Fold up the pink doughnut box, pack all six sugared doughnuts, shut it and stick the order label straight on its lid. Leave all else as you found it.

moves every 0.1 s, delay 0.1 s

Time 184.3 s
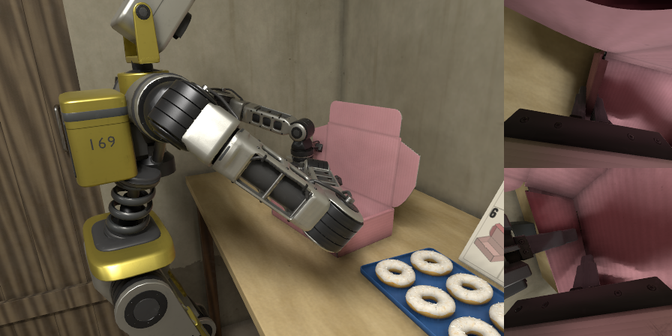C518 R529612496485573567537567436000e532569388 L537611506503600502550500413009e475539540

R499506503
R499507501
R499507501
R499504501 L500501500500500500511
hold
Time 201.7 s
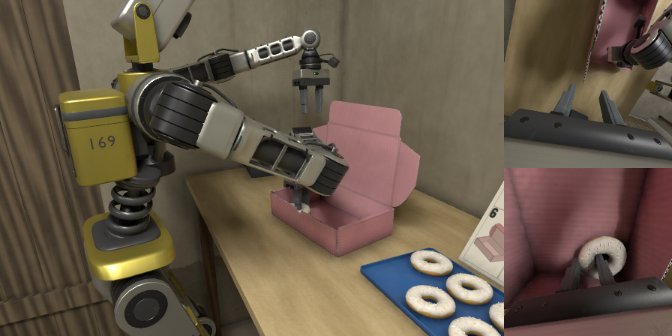C518 R534613491500600500429500429044e534557419 L547548528501599485414493450044e477511540

hold
hold
hold
R500493500
R500483500
R501468500
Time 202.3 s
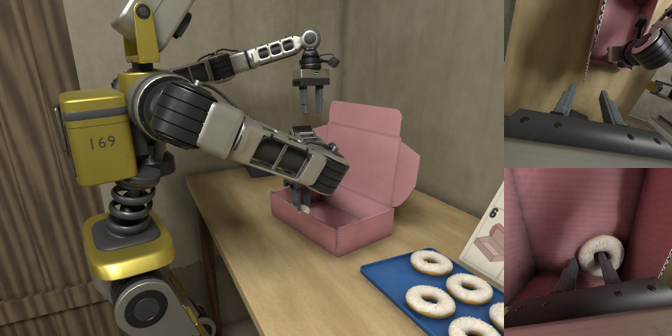C518 R534610491500600500429500429039e535555419 L547548528501599485414493450044e477511540

R502459498
R509464489500499500500
R516477479500498500500
R522490469500497500500
R526496463500496500500
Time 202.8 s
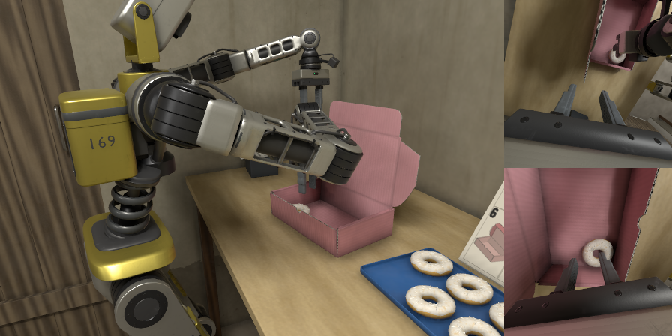C518 R540595482501600501431501427039e541549411 L547548528501599485414493450044e477511540

R527499460499495501500
R527498459499496501500
R526499460500496500500e505499461
R526499460500496500500
R526499460499495500500
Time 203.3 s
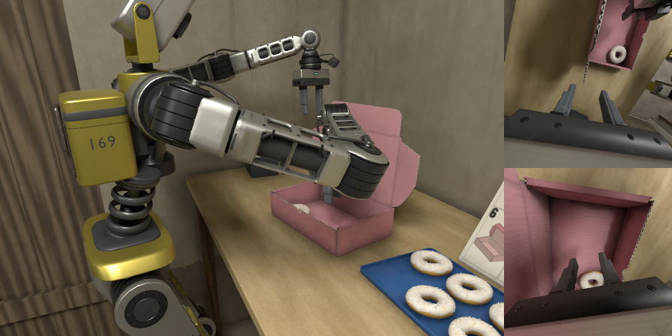C518 R553594460500600500437500422039e544548389 L547548528501599485414493450044e477511540

R526498460500495500500
R525499460500496500500
R526499460499496500500
R526498461499496500500
R528497462500496500500
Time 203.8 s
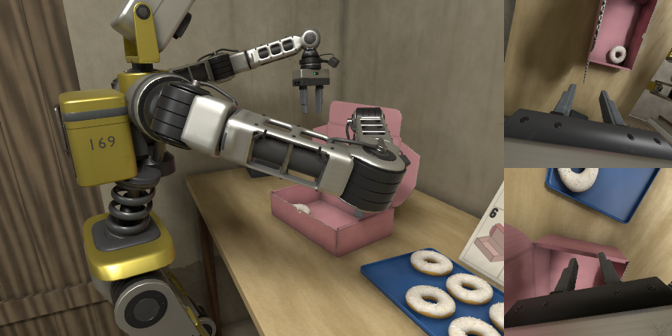C518 R566593438500600500444500417039e542543371 L547548528501599485414493450044e477511540

R529501463500496500500
R531506464500495500500
R533510467500495500500
R535512469500495500500
R534513470500495500500
